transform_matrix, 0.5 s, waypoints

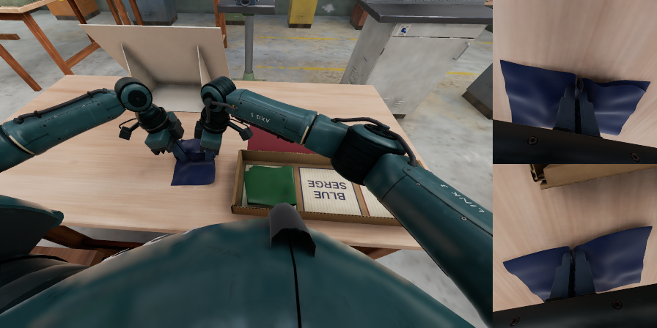R 441 186 18, -4 25 -97, -99 -16 0, 4. L 427 261 18, 3 -26 -96, 99 15 -1, 3. Base. Head 10 52. Camera 103 13 442, 61 11 -79, 17 -98 0
right matrix: 0.152 -0.988 -0.043 0.441 -0.955 -0.158 0.253 0.186 -0.257 0.003 -0.966 0.018; gripper: 0.004
left matrix: -0.151 0.988 0.034 0.427 0.953 0.154 -0.262 0.261 -0.264 -0.007 -0.964 0.018; gripper: 0.003
base: 0.000 0.000 0.000
head: 0.175 0.907

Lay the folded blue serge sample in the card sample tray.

right matrix: 0.152 -0.988 -0.043 0.442 -0.955 -0.157 0.252 0.185 -0.256 0.002 -0.967 0.065
left matrix: -0.151 0.988 0.035 0.428 0.953 0.155 -0.261 0.260 -0.263 -0.006 -0.965 0.065; gripper: 0.004
head: 0.173 0.907
